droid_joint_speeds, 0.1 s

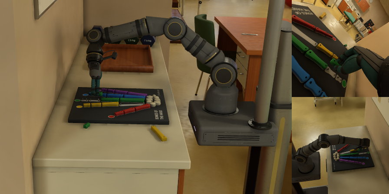R joints 13 45 11 62 32 78 -100, 562 55 57, 0 3 -100, 4 100 3, 9, tips 13 28 104, 18 50 105, 3 49 105. Torso joints 511. Base. Camera 466 1688 658, -5 -93 -35, -100 4 4

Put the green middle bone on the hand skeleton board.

[0.00, 0.19, 0.00, -0.26, -0.05, 0.15, -0.07, 1.00, 0.000, 0.000, 0.000, 0.000, 0.000, 0.000, 0.000, 0.000, 0.000, 0.000, 0.000, 0.000, 0.00]
